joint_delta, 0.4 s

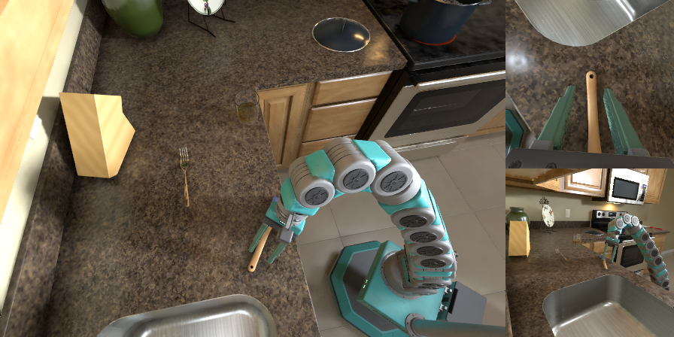R joints -30 10 6 4 21 38 118, 528 330 956, 9 56 -82, 98 7 16, 40. Torso joints 215. Camera 472 427 1575, 29 -39 -87, -82 -57 -2

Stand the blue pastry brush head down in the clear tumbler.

R497504501497503501516500
